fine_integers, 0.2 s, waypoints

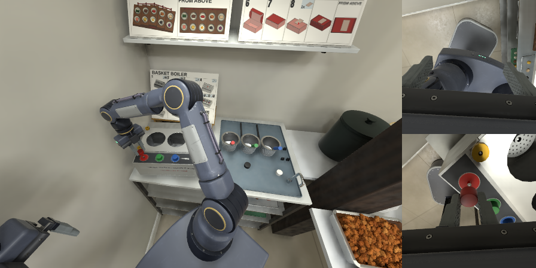R 514 -150 201, -20 -2 -98, 10 -100 0, 27. L 251 158 383, 0 0 -100, 34 -94 0, 110. Base. Head -47 48. Camera 27 -57 767, 45 -49 -74, -73 -68 0
51411,-14969,20127,31102,1515,-3129,2655,25087,15758,38277,30933,5392,37,11000,0,0,0,-8195,8394

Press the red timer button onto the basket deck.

51505,-14895,17894,31137,1525,-3024,97,25088,15746,38277,30931,5391,36,11000,4,-2,3,-8192,8394
